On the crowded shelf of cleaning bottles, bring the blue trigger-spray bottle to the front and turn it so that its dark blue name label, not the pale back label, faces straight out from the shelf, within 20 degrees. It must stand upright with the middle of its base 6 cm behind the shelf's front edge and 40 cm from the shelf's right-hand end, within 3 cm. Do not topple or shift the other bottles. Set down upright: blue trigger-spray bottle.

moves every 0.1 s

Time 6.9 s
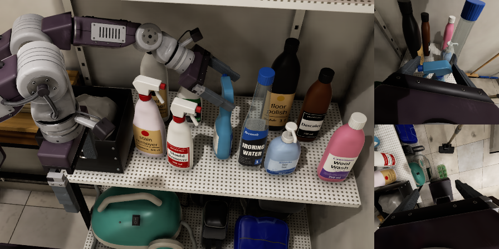C548 R450650350500600500490500400110e395609333 L531668431582557490481510402095e413621424

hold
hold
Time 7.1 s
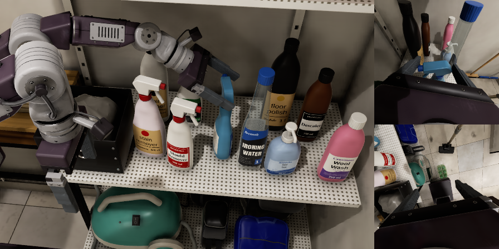C548 R450649350500600500490500400110e395609333 L531668431582556490481510402095e413621424

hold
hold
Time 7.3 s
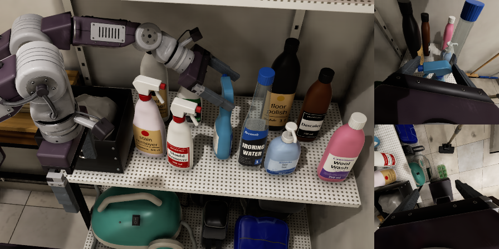C548 R450650350500600500490500400110e395609333 L531668431582557489481510402095e413621424

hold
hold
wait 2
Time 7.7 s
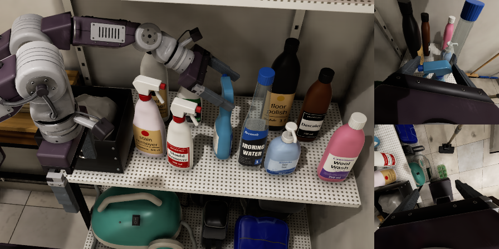C548 R450650350500600500490500400110e395609333 L531668431582557489481510402095e413621424

hold
hold
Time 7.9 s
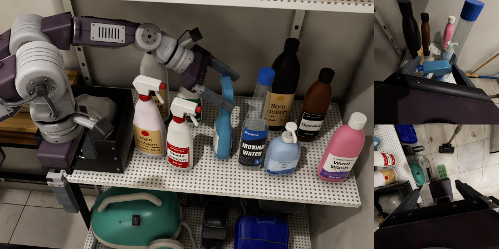C548 R450650350500600500490500400110e395609333 L531668431582557490481510402094e413621424

L499498499500500500513
hold
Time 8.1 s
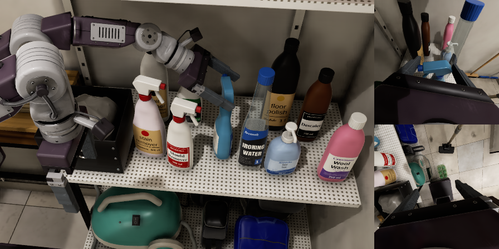C548 R450650350500600500490500400110e395609333 L531668431582557490481510402094e414621424

hold
L498499499
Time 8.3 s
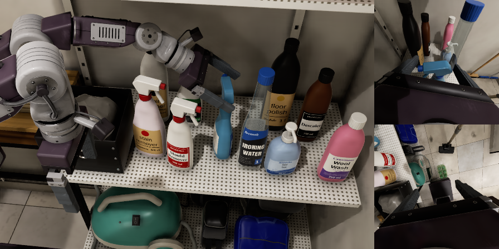C548 R450650350500600500490500400110e395609333 L531668431582557490481510402107e414621424

hold
L498502499
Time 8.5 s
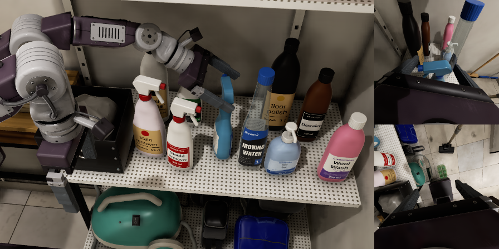C548 R450650350500600500490500400110e395609333 L531668431582557490481510402107e414621424

L499504499
L499504499
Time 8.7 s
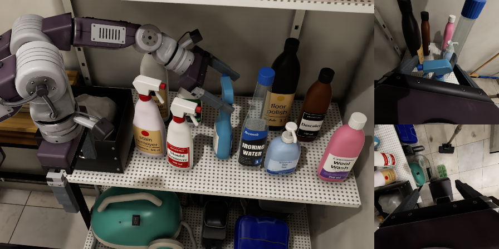C548 R450650350500600500490500400110e395609333 L531670431582557489481510402107e414621424

L499502499
L498500499
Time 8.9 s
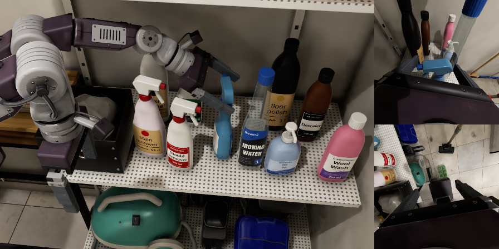C548 R450650350500600500490500400110e395609333 L531670431582557490481510402107e414621424

hold
hold
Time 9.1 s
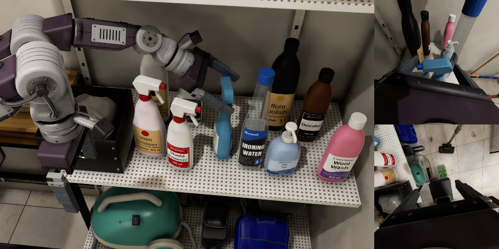C548 R450650350500600500490500400110e395609333 L531670431582557490481510402107e414621424

L498499499500500500468
hold
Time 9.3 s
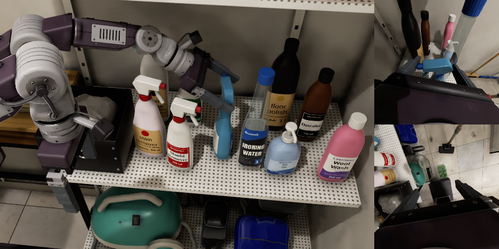C548 R450650350500600500490500400110e395609333 L531670431582557490481510402093e414621424

hold
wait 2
L499498499
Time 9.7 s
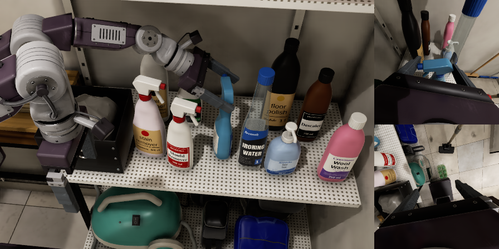C548 R450650350500600500490500400110e395609333 L531670431582557489481510402093e414621424

L499496499
L499494499
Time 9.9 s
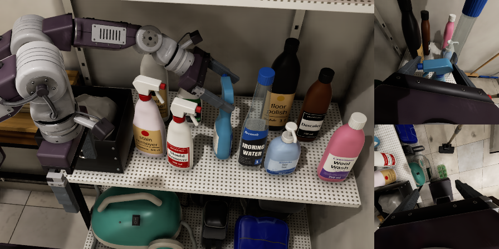C548 R450650350500600500490500400110e395609333 L531670431582557489481510402093e414621424

L498492499
L498491499
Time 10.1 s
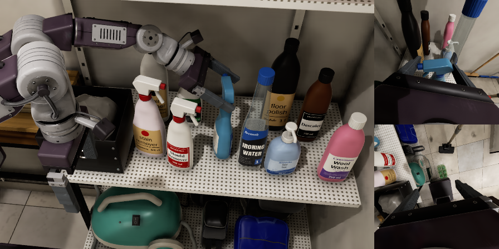C548 R450650350500600500490500400110e395609333 L531670431581557489481510402093e414621424

hold
L498495499
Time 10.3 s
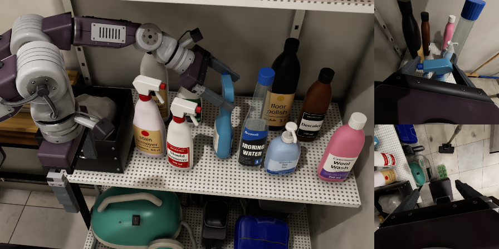C548 R450650350500600500490500400110e395609333 L531669431582557490481510402093e413621424

L498496499
hold
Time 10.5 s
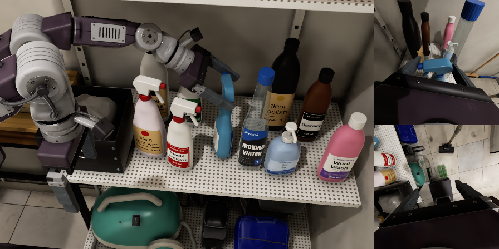C548 R450650350500600500490500400110e395609333 L531668431582557490481510402093e413621424

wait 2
L497496499
hold
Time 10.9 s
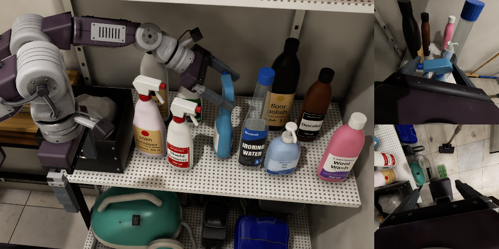C548 R450650350500600500490500400110e395609333 L531668431582557490481510402093e413621424

hold
hold
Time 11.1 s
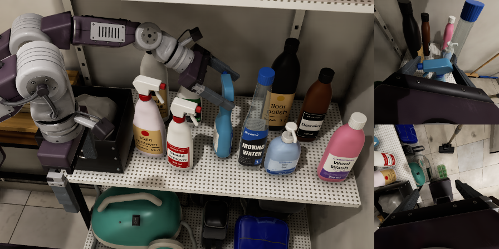C548 R450650350500600500490500400110e395609333 L531668431582557490481510402093e413620424

R500500499500498498500 L498493499
R501500499500496497500 L498488499
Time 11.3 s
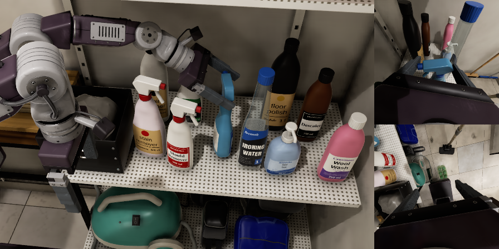C548 R451650350501600500492500400110e394608333 L531667431581557489481510402093e413620424

R501500498500494496500 L497481497500502499500
R501500497500493495500 L497476493500504499500
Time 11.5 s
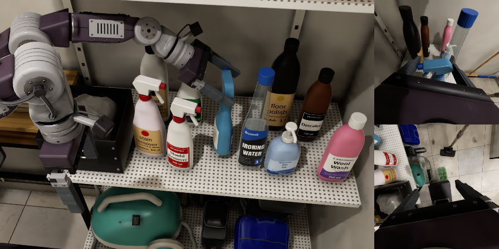C548 R451650350504600500497500400110e392606332 L531663431581557488479510403093e413620424

R502500497500492493500 L497474485500505499500
R503500497500491492496 L497477476500504499500
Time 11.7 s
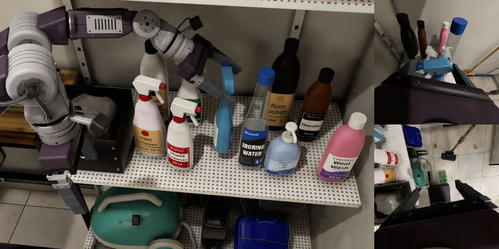C548 R452650350509600500503500400110e389602331 L531658428581557485475510404093e413619424

R504500498501490492500 L497481469
R504499498501489492500 L497487465500500500500
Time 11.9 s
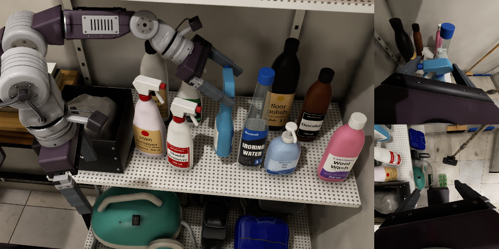C548 R453651350514599502511500401106e385599330 L530655421581556485475510404093e412617421

R505500498501488491500 L496490466500498500500
R506500498502487490500 L495492468500497500500
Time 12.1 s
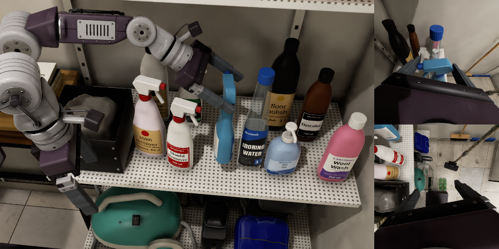C548 R455651349521598504520500402106e381597328 L530654414581556486477510403093e411615417

R506500499503486490500 L491491468499496500500
R506499500503486489495 L487489467499496500500
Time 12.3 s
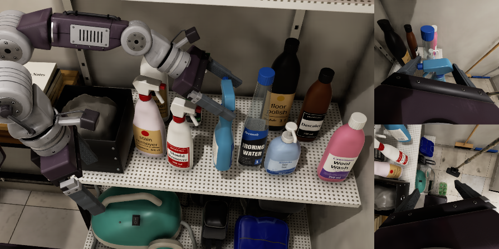C548 R457651350527596508530500405101e378594327 L528653407582557489480510403093e409612413

R506499500504485489500 L479485467500497500500
R506499501505485490500 L471481467500498500500
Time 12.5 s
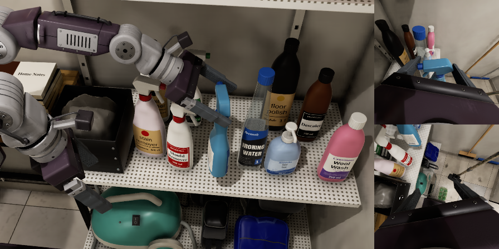C548 R458651350533593515541500409101e374592325 L524650401582556491482511402093e405607409

R506500502506485490500 L464478471
R505500502506485490500 L459477476499501500500
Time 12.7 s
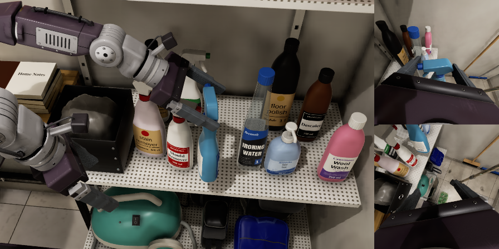C548 R460652350537590522551500414101e372591323 L516645395582556491482510402093e398601406

R505500503506485490500 L456476481499503501500
R506499504506485490500 L455476485500504501500
